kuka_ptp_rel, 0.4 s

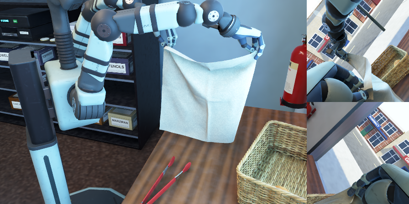R joints 170 13 -26 75 -7 -36 -8, 552 -456 402, 30 -7 -95, 91 -27 30, 0, tips 11 53 97, 18 40 103, 2 49 106, -11 41 102. L joints 153 -10 90 67 49 -25 -33, 363 -255 408, 18 -26 -95, -54 78 -32, 0, tips 13 -36 103, 18 -47 105, 4 -45 104, -10 -42 102. Torso joints 604. Camera -61 -1083 673, 36 81 -46, 91 -42 -4

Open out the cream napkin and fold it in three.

R: PTP_REL {A1 -2.60, A2 -3.23, A3 0.35, A4 -2.20, A5 7.78, A6 -3.52, A7 9.57}
L: PTP_REL {A1 -7.26, A2 5.90, A3 3.02, A4 5.05, A5 -4.28, A6 1.85, A7 1.64}
L: GRIP(0.3)
